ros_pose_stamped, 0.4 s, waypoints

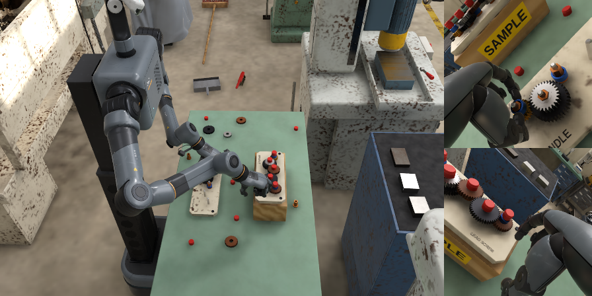R 510 -221 163, 0 0 -100, 99 12 0, 43, tips 17 6 120, 27 87 121, 6 44 75, -13 40 67. L 309 6 33, 0 0 -100, -98 21 0, 9, tips 17 -28 108, 25 -63 109, 6 -45 64, -13 -42 57. Base. Camera 528 -1193 1358, -10 71 -70, 99 9 -5
right_pose: {position: {x: 0.5101, y: -0.2213, z: 0.1629}, orientation: {x: 0.663, y: 0.748, z: -0.001, w: 0.000}}
right_gripper: {position: 0.0427}
right_thumb: {thumb_x: 0.0165, thumb_y: 0.0061, thumb_z: 0.1196}
right_index: {index_x: 0.0273, index_y: 0.0868, index_z: 0.1211}
right_middle: {middle_x: 0.0056, middle_y: 0.0438, middle_z: 0.0748}
right_ring: {ring_x: -0.0131, ring_y: 0.0403, ring_z: 0.0665}
left_pose: {position: {x: 0.3091, y: 0.0057, z: 0.0327}, orientation: {x: -0.629, y: 0.778, z: 0.001, w: 0.001}}
left_gripper: {position: 0.0092}
left_thumb: {thumb_x: 0.0169, thumb_y: -0.0282, thumb_z: 0.1076}
left_index: {index_x: 0.0254, index_y: -0.0627, index_z: 0.1090}
left_middle: {middle_x: 0.0056, middle_y: -0.0451, middle_z: 0.0635}
left_ring: {ring_x: -0.0135, ring_y: -0.0420, ring_z: 0.0568}
base: {forward: 0.0000, left: 0.0000, turn_left: 0.000}

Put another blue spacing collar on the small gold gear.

right_pose: {position: {x: 0.5100, y: -0.2213, z: 0.1629}, orientation: {x: 0.663, y: 0.748, z: -0.002, w: 0.000}}
right_gripper: {position: 0.0430}
right_thumb: {thumb_x: 0.0161, thumb_y: 0.0066, thumb_z: 0.1198}
right_index: {index_x: 0.0270, index_y: 0.0864, index_z: 0.1210}
right_middle: {middle_x: 0.0056, middle_y: 0.0438, middle_z: 0.0749}
right_ring: {ring_x: -0.0132, ring_y: 0.0402, ring_z: 0.0661}
left_pose: {position: {x: 0.3090, y: 0.0059, z: 0.0462}, orientation: {x: -0.629, y: 0.778, z: 0.001, w: 0.001}}
left_gripper: {position: 0.0174}
left_thumb: {thumb_x: 0.0169, thumb_y: -0.0216, thumb_z: 0.1074}
left_index: {index_x: 0.0255, index_y: -0.0699, index_z: 0.1086}
left_middle: {middle_x: 0.0056, middle_y: -0.0441, middle_z: 0.0675}
left_ring: {ring_x: -0.0135, ring_y: -0.0410, ring_z: 0.0608}
